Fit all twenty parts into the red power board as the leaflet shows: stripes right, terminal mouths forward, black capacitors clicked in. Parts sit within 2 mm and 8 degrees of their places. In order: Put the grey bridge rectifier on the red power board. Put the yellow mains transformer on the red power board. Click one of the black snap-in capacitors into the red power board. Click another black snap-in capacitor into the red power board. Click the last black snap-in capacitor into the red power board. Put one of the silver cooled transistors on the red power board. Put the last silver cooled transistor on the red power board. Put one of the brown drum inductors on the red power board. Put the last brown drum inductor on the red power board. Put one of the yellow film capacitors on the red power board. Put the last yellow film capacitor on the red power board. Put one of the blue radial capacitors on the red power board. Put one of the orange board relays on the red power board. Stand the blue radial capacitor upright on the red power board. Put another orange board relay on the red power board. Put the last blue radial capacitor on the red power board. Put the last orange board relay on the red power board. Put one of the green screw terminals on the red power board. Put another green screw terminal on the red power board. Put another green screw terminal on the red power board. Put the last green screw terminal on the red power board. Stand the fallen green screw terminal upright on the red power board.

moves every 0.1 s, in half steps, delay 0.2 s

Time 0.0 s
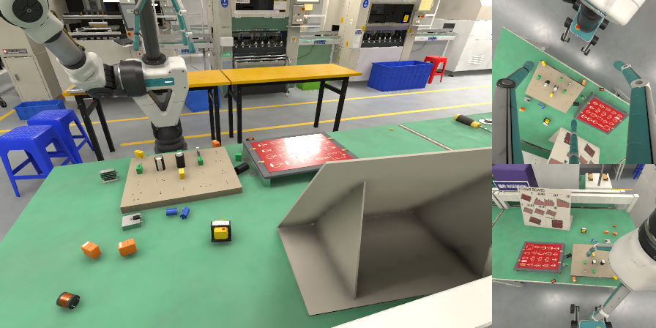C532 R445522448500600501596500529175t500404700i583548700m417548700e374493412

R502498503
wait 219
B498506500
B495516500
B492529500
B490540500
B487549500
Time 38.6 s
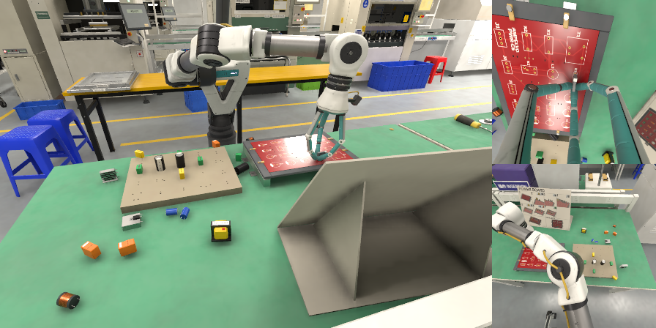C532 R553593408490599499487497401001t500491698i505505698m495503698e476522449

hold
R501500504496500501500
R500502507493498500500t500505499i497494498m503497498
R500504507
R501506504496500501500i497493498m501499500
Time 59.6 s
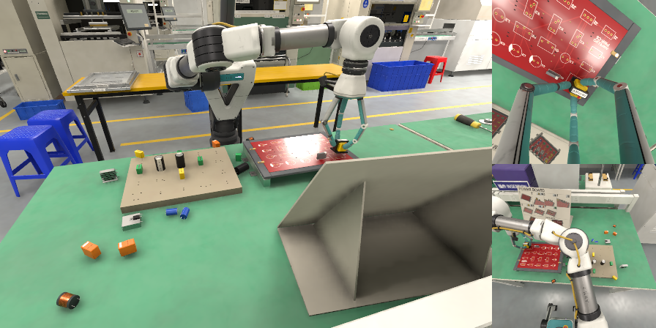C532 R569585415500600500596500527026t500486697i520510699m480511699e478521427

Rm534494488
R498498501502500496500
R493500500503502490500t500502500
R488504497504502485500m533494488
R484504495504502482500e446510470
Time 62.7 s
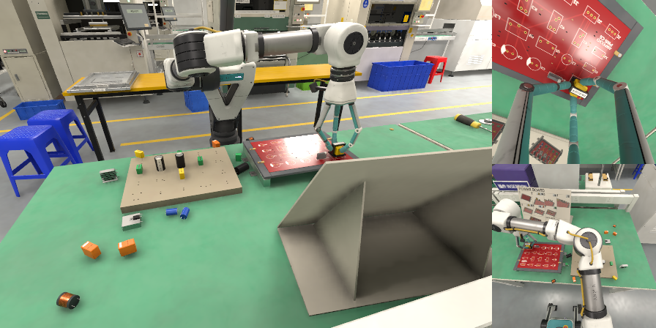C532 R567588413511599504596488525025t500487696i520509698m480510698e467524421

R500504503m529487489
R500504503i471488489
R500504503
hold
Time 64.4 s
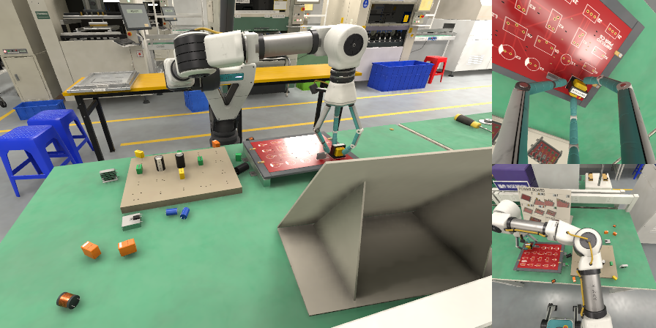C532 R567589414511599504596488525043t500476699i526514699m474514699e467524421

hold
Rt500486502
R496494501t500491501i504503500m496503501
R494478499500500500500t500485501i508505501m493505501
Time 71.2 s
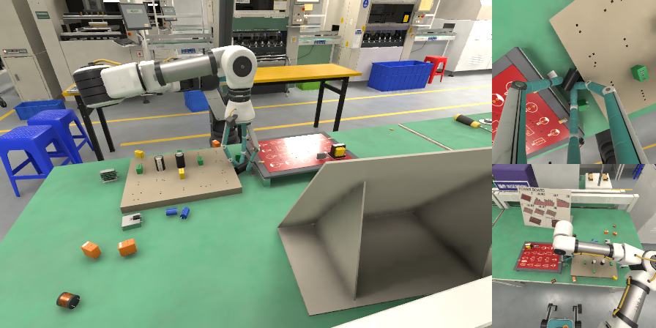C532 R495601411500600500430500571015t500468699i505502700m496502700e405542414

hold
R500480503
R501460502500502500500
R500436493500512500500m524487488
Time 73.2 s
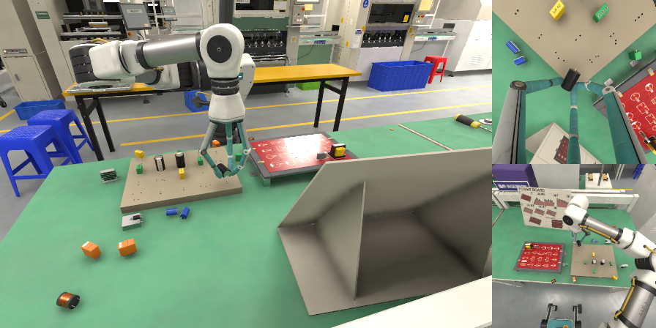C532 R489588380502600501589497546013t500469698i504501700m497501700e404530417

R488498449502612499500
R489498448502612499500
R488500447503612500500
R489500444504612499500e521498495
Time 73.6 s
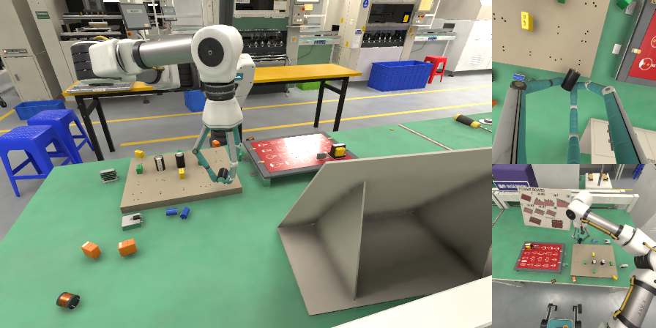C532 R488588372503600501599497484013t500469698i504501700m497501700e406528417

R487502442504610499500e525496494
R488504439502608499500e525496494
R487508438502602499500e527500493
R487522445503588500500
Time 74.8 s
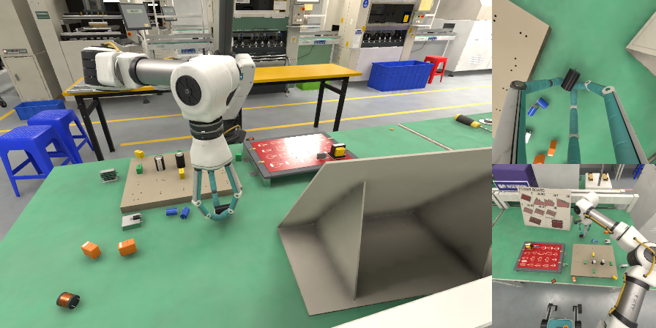C532 R484599352505600500525499403013t500469698i504501700m497501700e412531415

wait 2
Ri476487488m523487488
Rt500511498i488494493m511494493
Rt500501500i511507499m488507499
Rt500493501i527516500m472516500
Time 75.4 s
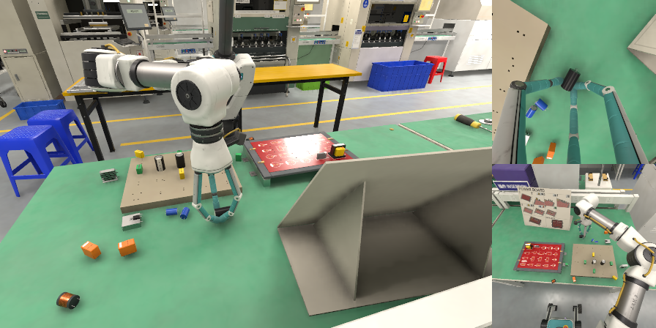C532 R484601352505600501525499403013t500469698i504501700m497501700e412532414

Rt500492501i529516501m472516501
Rt500492501i521512501m479512501
Rt500498500m493505500
Ri502501500m498501500
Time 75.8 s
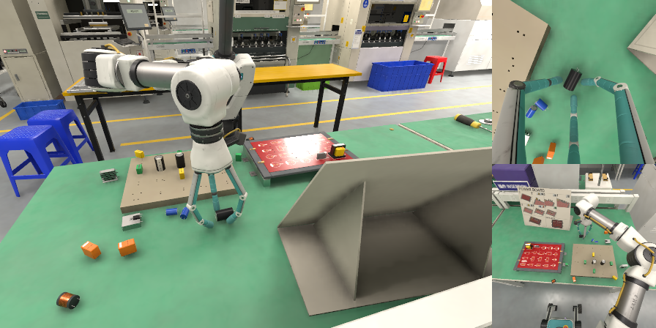C532 R484601352505600501525499403051t500464699i526515700m474515700e412532414

hold
R501486504
R502476503
R502468503
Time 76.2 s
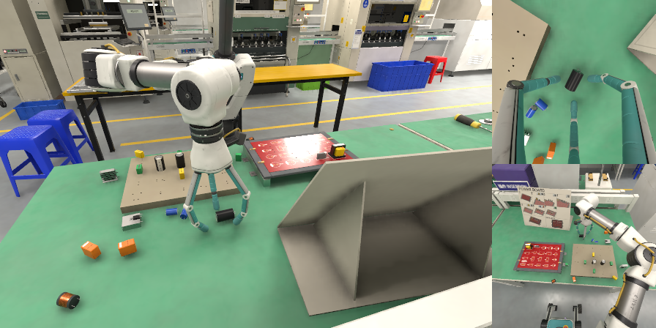C532 R484601352505600501525499403064t500462699i534519700m467519700e412532414

R501470502
R500480503
R500488503
hold
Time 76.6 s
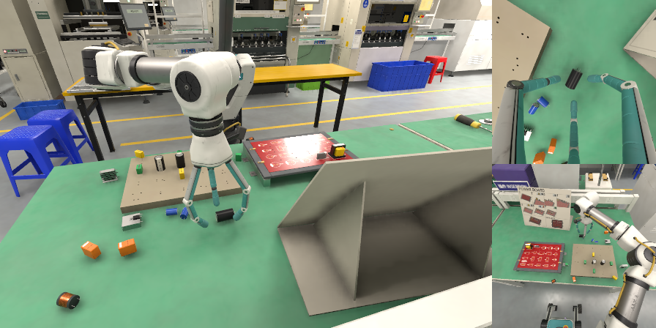C532 R484597352505600500525499403064t500462699i534519700m467519700e412531415

hold
hold
R501484502500506497500t500505500i495497500m505498500e506492501
R498474501504514492500
R493470500510532483500t500505500i495497500m505497500
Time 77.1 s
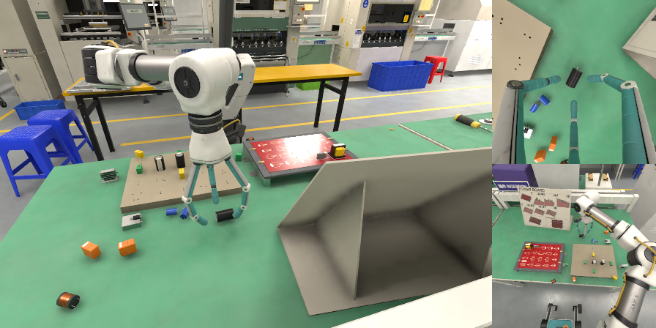C532 R484596352505600501525499403064t500462699i534519700m467519700e413530415

R486474501517552473500t500505500i495497500m504497500
R480484500527572466500t500503500i495497499m504497499
R476488498535584460500t500509498i488493497m511493497
R474492499545590457500t500502499i497498499m503499499e439532512
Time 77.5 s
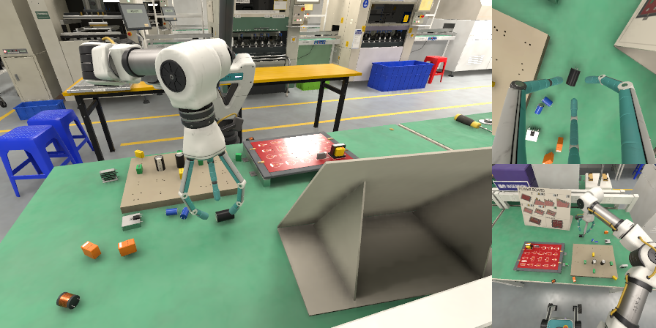C532 R483592352513599504511502401052t500468699i528516700m472516700e410529416

R472496498553592457500t500500501i502501501m499501501e439532515
R472502498559590459500m495503502
R472504498564584463500t500498501
R473508500567576466500i501501500
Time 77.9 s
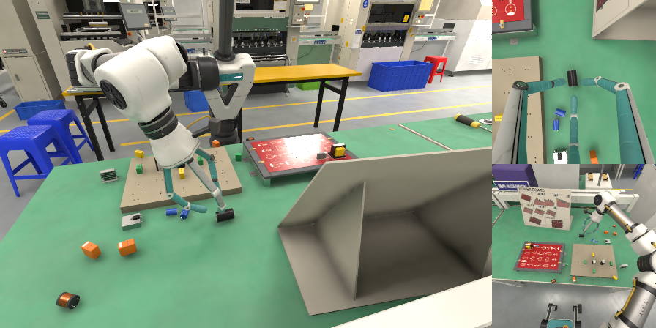C532 R481591352539591513467527410040t500472699i522512699m477513698e400533418

R477512499569568469500
R483514500563556474500
R488516501553544478500
R500516503538530484500
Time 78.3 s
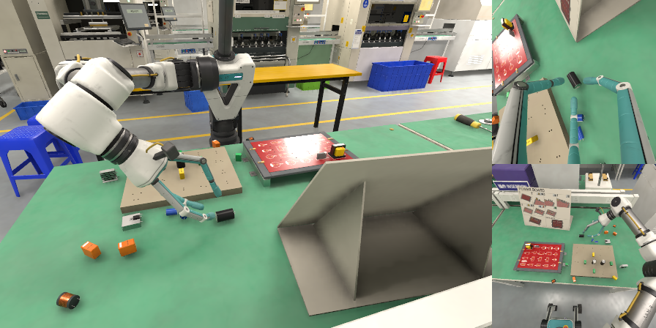C532 R478591352563575521442563448045t500470700i525514700m475514700e392540420

R506516505524518492500
R510510507
hold
hold
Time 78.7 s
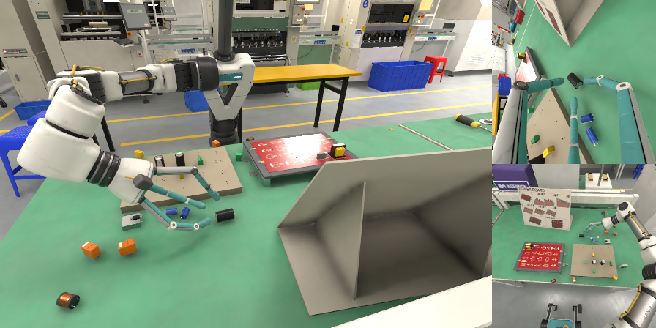C532 R478594352574562525442578478045t500470700i525515700m475514700e389545420

hold
hold
R512506506
R523516508
R530522510e514508492
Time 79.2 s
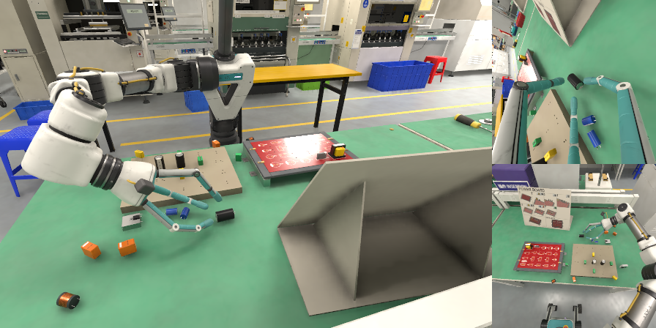C532 R478594353575562525441579480045t500470700i525515700m475514700e389546420

R531522512
R525516511
R519510509
R512506506
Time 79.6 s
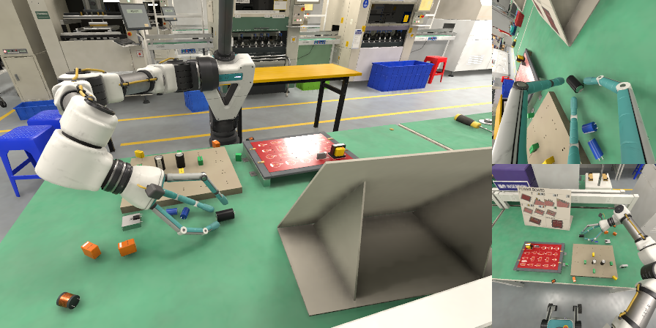C532 R482598354574562525441579480045t500470700i525515700m475514700e390546420

hold
hold
hold
R501496504
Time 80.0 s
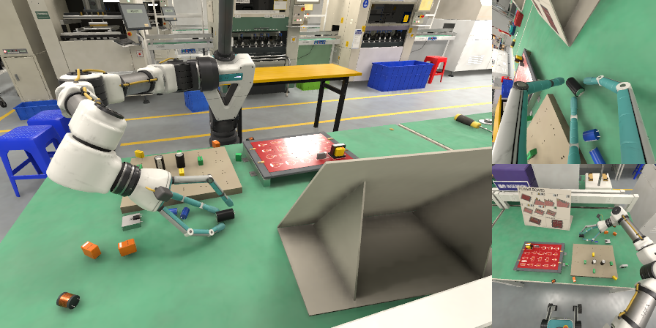C532 R484599354574562525441579480045t500470700i525515700m475514700e391547419

R500494503
hold
hold
hold
Rt500503500i490494500m510494500
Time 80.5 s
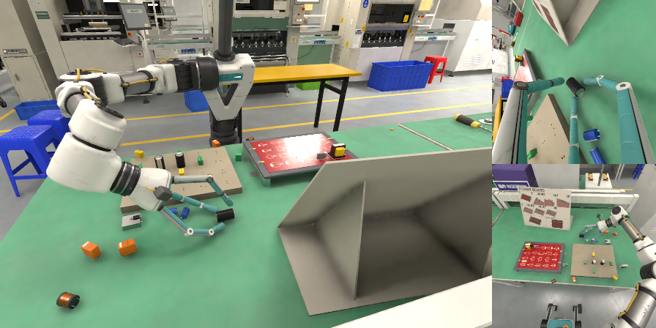C532 R484599354575562525441579480045t500470700i525515700m475514700e390547419

Ri492495502m508495502
Ri491495501m509495501
Ri490494500m510494500
Ri488494499m512494499
Ri488495498m513495498
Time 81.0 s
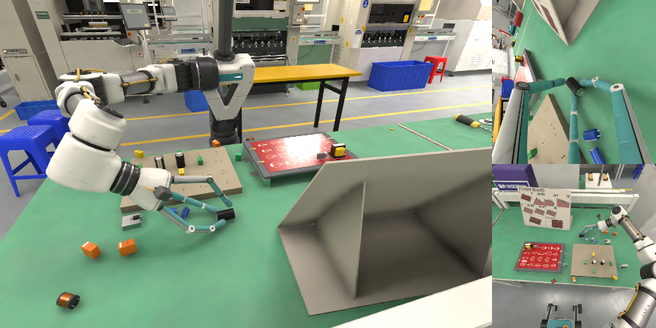C532 R484599354575562525441579480032t500473700i518510701m482510701e390547419

Ri488498498m512498498
hold
hold
R501482504494496502500
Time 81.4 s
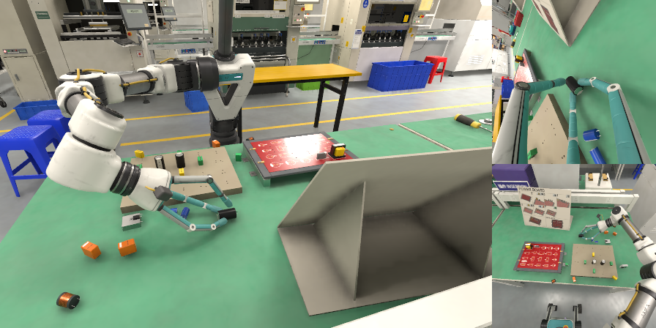C532 R484599354574562525441579480029t500473700i517506703m483506703e390547419

R502468506486490505500
R506452508470478510500
R509446513453464517500
R517446520439448525500e523446498
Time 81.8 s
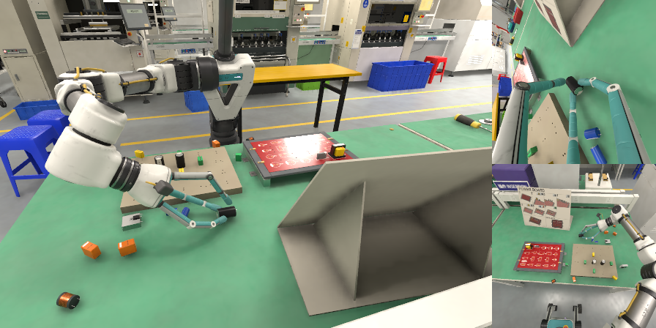C532 R484597354573564525441577475029t500473700i517507703m483507703e390546419

R521448529432434532500
R526456536430424536500
R528468542434418538500
R529478543439414542500
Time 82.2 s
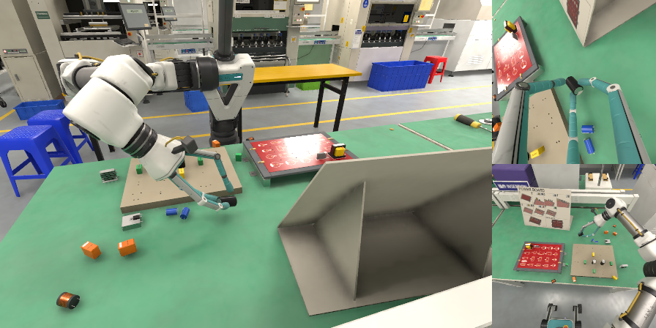C532 R485590357557580520446555436029t500473700i516507703m483507703e392538420

R531486546445412543500e553456491
R533490548453412544500e563456488
R531496549462414543500
R529500546472424540500
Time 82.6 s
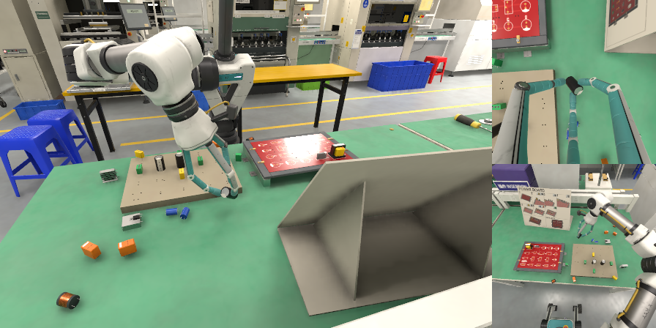C532 R488588363530595510477518404029t500473700i516507703m483507703e399530419

R525506541482436536500
R519512533487454527500
R512520523493470518500
R505520516
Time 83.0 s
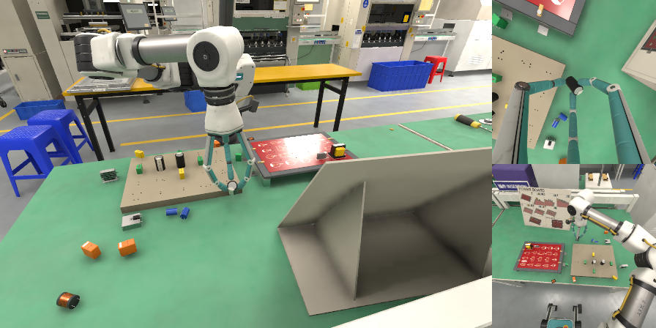C532 R491589369506600502517501401029t500473700i516507703m483507703e408524418

R501514514
R499504516
R497494517
R497492517
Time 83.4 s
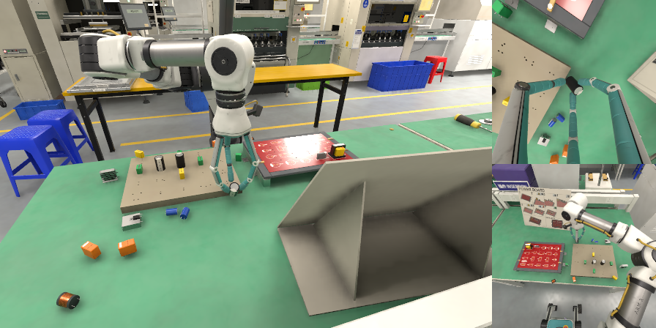C532 R491592372500600500526500403029t500473700i516507703m483507703e411524417

R499490516
hold
R500494507500498500500
hold
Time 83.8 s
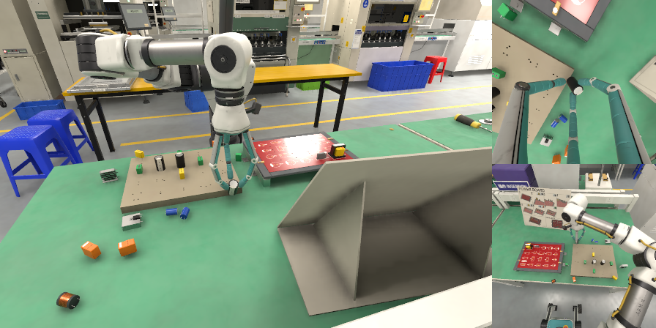C532 R491591374501600500526500403029t500473700i516507703m483507703e409524417

hold
hold
Rt500511500
hold
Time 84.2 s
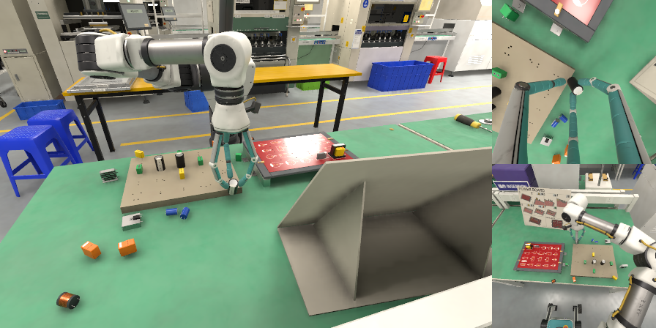C532 R491591374501600500527500404029t500473700i516507703m483507703e409524418

hold
hold
hold
hold
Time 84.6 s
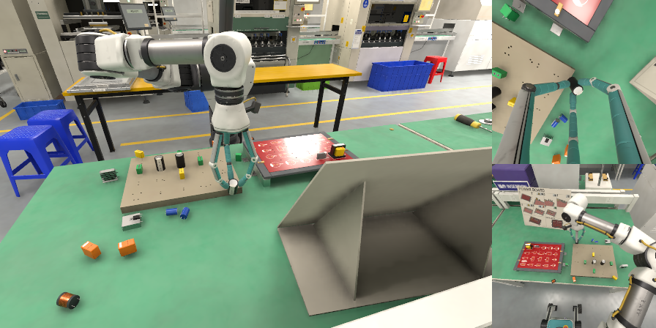C532 R491591374501600500527500404022t500484700i516507703m483507703e409524418

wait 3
R504480502498504501500e508490501
R512464503497508502500e515480504
R533448518495518506500e538464504
R559446536490528510500e558456505
R585454555483542515500e585448505
R602466564477552517500e608444508
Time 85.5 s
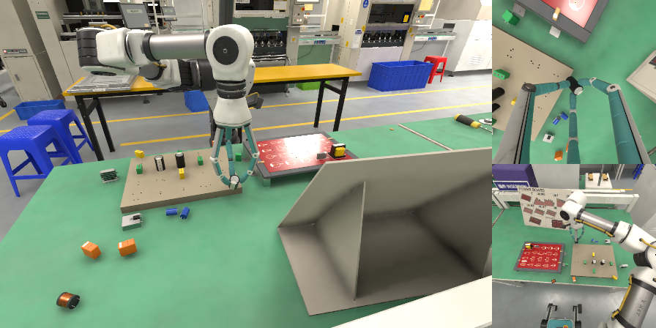C532 R492587375500600499523499403022t500484700i516507703m483507703e411521418

R609478571473560517500
R610484573467564516500
R610488576465566516500
R610494576462566513500e649458537
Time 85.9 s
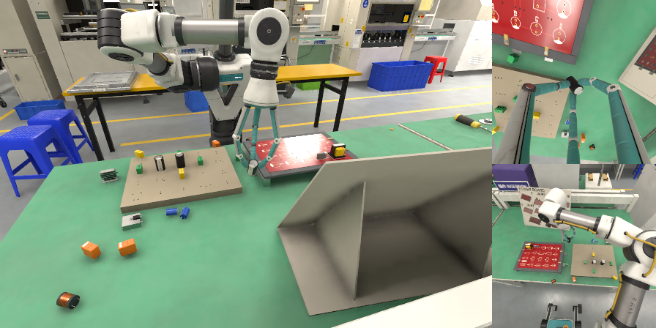C532 R506581383490599490497489401022t500484700i516507703m483507703e427512420

R612500575460566510500e651464548
R609502574459564508500e657474556
R606504574459558505500e654486561
R601508567462550503500e645498563
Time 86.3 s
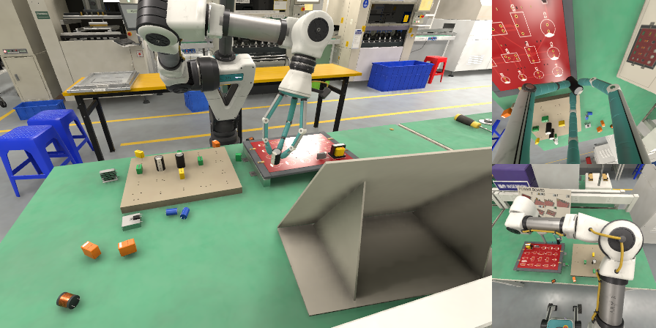C532 R523580394475594477464469412021t500484700i516507703m483507703e450504426

R592508561468538501500e625506559
R578510552476530501500
R554516537483518500500
R532522524490510500500
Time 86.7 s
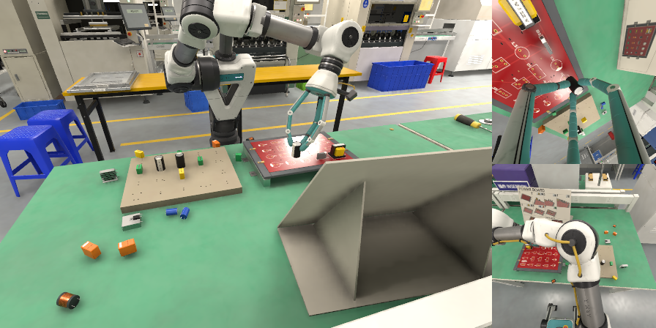C532 R538580405464587466442451435021t500484700i516507703m483507703e473502437

R514518512
hold
hold
hold
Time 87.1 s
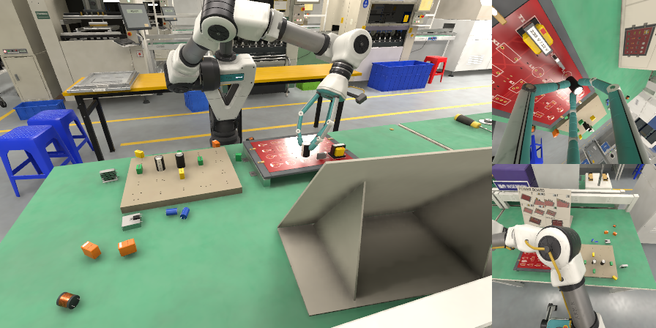C532 R545583409461584463437446444021t500484700i516507703m483507703e483504441

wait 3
R498498501
R498498501500502500500
hold
hold
